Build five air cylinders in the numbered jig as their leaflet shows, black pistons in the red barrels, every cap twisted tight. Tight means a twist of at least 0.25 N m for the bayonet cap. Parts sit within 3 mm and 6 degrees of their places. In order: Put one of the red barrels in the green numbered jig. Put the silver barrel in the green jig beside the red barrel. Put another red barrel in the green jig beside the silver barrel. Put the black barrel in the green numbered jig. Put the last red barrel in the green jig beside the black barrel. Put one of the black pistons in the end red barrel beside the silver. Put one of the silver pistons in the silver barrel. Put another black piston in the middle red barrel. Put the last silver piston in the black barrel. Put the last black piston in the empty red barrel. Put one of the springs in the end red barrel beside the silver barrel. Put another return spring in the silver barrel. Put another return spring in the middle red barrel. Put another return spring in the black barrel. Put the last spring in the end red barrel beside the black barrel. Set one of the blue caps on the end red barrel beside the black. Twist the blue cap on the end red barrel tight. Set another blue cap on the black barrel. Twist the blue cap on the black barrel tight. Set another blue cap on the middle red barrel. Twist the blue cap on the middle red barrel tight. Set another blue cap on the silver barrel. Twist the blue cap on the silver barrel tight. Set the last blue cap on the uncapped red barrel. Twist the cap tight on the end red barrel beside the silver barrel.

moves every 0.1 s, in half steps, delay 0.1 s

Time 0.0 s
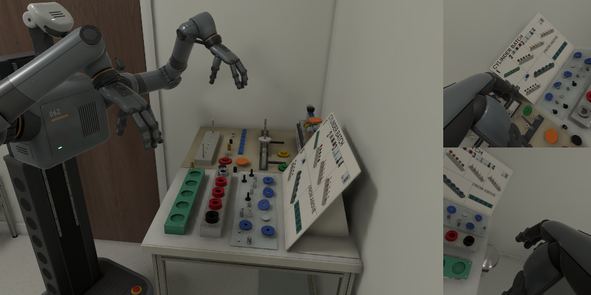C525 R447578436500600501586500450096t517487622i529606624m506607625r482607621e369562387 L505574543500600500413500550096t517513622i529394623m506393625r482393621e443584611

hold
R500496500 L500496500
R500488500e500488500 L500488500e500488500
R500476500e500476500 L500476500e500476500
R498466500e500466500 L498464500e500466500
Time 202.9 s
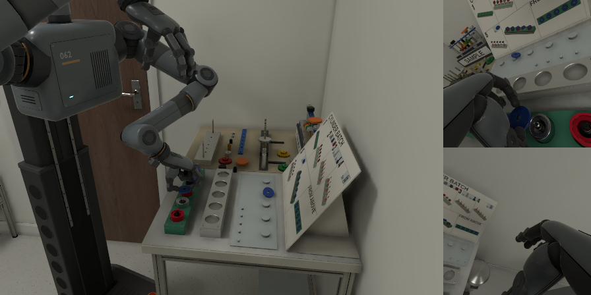C525 R470535429500600501588500453096t517487622i529606623m506607625r482607621e394518377 L469640470501600500409501458019t517479609i526431610m506455565r487458559e483571539

hold
Lt503479492i498520489m500500499r500499499
L500500498
L497506480
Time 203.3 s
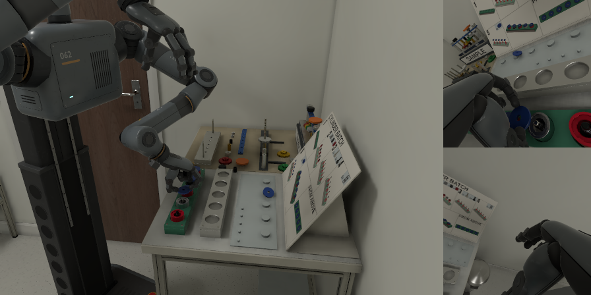C525 R470535429500600501588500453096t517487622i529606623m506607625r482607621e394518377 L469641470501600501410501457019t517479609i526431610m506455565r486457558e483572538

L492512465e492506465
L493514473e493504473
L498514490e496504490
L500514500e498504500
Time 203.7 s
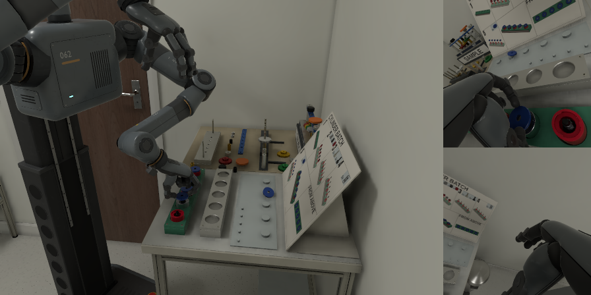C525 R470535429500600501588500453096t517487622i529606623m506607625r482607621e394518377 L468643465501600501409501458019t516479609i526431610m506455564r486457557e481573533

L500512502e498504500
L500510502e498502500
L498510500
L498506498
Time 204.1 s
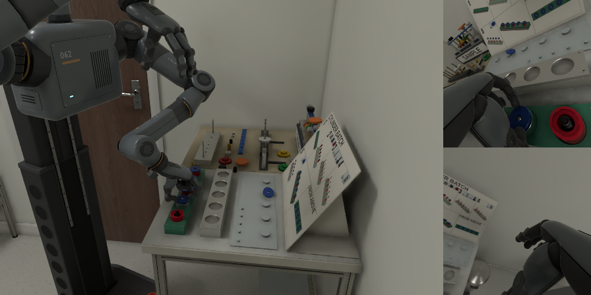C525 R470534429500600500588500453096t517487622i529606623m506607625r482607621e394518377 L468646465501600501409501457019t516479609i526431610m506455564r486457557e481574532

hold
hold
L500506500498508502500
L502512500498518502500
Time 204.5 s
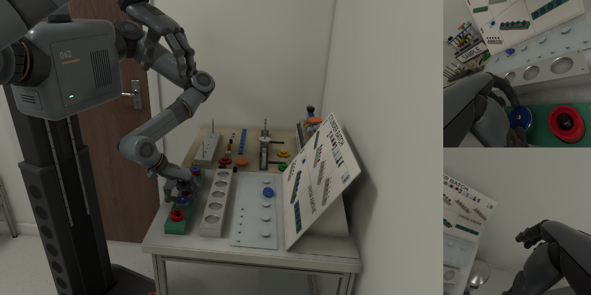C525 R470535429500600501588500453096t517487622i529606623m506607625r482607621e394518377 L468646465501600501409501458019t516479608i526431610m506455564r486457557e480574532

L504514499498538502500
L506516499500556500500e525462518
L510518496502570500500e530450519
L513520496502580502500e527444528
